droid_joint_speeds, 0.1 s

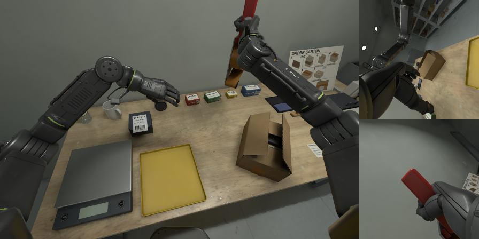R joints 72 39 -59 89 -13 -49 152, 739 -205 1391, 87 50 2, 47 -84 28, 0, tips 11 44 92, 18 32 74, 3 28 70, -7 21 69, -17 33 84. L joints 60 37 -47 101 99 -69 -67, 518 49 1192, 36 -34 -87, 36 91 -20, 72, tips 13 3 104, 18 -81 105, 3 -82 105, -11 -82 103, -23 -83 89. Torso joints 869. Base. Head 0 49. Camera 134 0 1536, 66 0 -75, 0 -100 0

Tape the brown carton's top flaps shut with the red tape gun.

[-0.11, -0.06, 0.25, 0.01, -0.04, -0.05, -0.08, 1.00, 0.000, 0.000, 0.000, 0.000, 0.000, 0.000, 0.000, 0.000, 0.000, 0.000, 0.000, 0.000, 0.000, 0.000, 0.000, 0.43, -0.33, -0.46, -0.28, 0.02, 0.04, -0.44, 0.11, 0.000, 0.000, 0.000, 0.000, 0.000, 0.000, 0.000, 0.000, 0.000, 0.000, 0.000, 0.000, 0.000, 0.000, 0.000, -0.001, 0.000, 0.000, 0.00, 0.00, 0.00]
